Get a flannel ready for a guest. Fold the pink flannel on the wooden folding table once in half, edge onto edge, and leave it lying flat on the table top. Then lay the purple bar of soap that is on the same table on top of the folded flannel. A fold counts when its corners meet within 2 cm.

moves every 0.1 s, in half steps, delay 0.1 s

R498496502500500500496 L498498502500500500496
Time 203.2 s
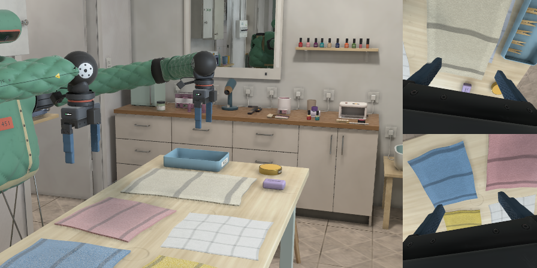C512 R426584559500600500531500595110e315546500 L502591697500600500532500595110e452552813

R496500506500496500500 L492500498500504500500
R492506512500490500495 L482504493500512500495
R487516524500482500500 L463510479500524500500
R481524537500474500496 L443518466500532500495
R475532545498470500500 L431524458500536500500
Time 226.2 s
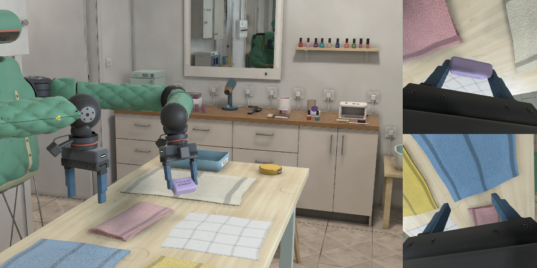C512 R429608549500600500412500547085e313555498 L484626626515596476586499552076e469577766

L427506462478474485500
L427510462480474485500
L429514462481474483500
L431516462481474481500
L433524464481472481500
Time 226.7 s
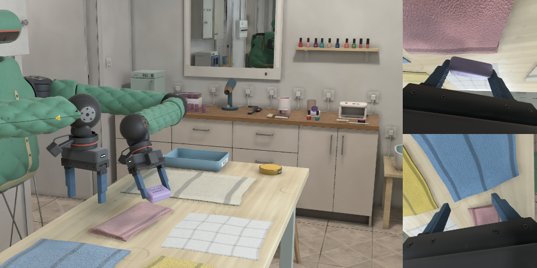C512 R429608549500600500412500547085e313555498 L465629615537586464570500571076e470584758

L435530466483472480500e494546422
L451534477485472480500e492542430
L468534485487472480500e490542438
L484526494494482488500e493530462
L492518500498494496525
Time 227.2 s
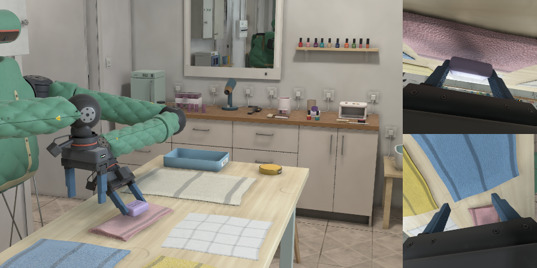C512 R429608549500600500411500547085e313555499 L451637607560572466549500587076e468595741

L498508504
hold
L498498502
hold
hold
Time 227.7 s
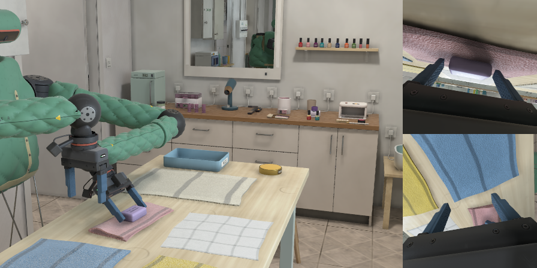C512 R429608549500600500412500547085e313555499 L450640606562571467547500588101e468597739

hold
hold
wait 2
L498486502
L498470504
L496446510
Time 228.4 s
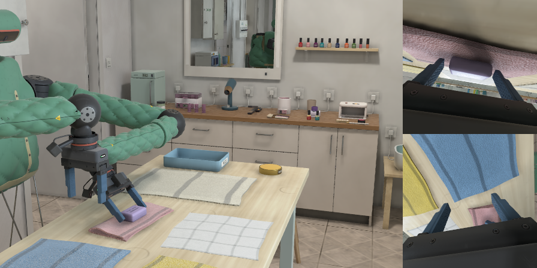C512 R429608549500600500412500547085e313555498 L450640606562571467547500588101e468596739

L494426516e506462502
L491418526e508456512
L487422534e507462518
L485430544e505470526
L483436549e505468530
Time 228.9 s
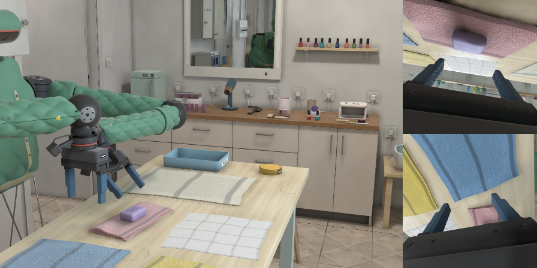C512 R429608549500600500412500547085e313555498 L448622611562571467547500588101e470587742

L487454540e503478524
L491472526
L494486514
hold
hold
